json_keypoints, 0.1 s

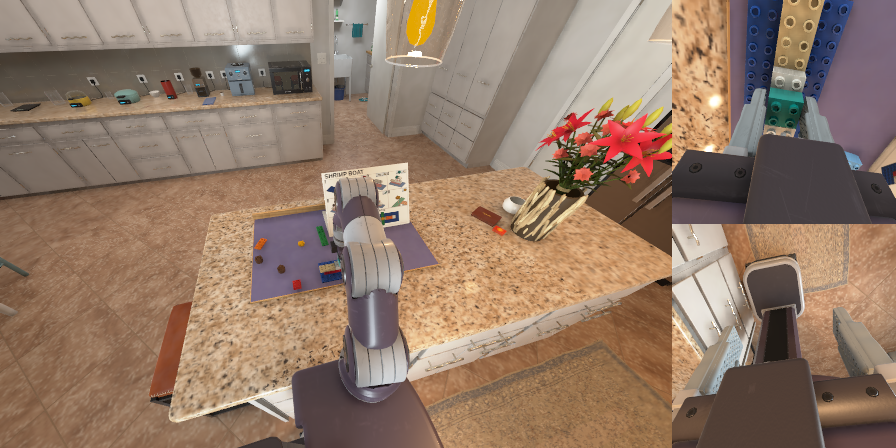R 330 -114 1221, 0 0 -100, 0 -100 0, 94. L 115 602 994, 0 0 -100, 2 100 0, 37. Base. Head 76 45. Camera -40 82 1743, 17 69 -70, 97 -24 0
{"right": {"points": [329.9, -114.0, 1340.7, 329.8, -57.1, 1220.6, 329.8, -171.1, 1220.8]}, "left": {"points": [115.5, 602.2, 1113.9, 115.7, 630.7, 993.9, 114.7, 574.2, 993.8]}, "base": [0.0, 0.0, 0.000], "head": [1.327, 0.781]}

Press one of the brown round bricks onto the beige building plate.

{"right": {"points": [329.7, -113.7, 1340.6, 329.6, -56.8, 1220.5, 329.6, -170.8, 1220.7]}, "left": {"points": [115.5, 602.3, 1114.8, 115.8, 635.3, 994.9, 114.7, 569.8, 994.7]}, "base": [0.0, 0.1, 0.000]}
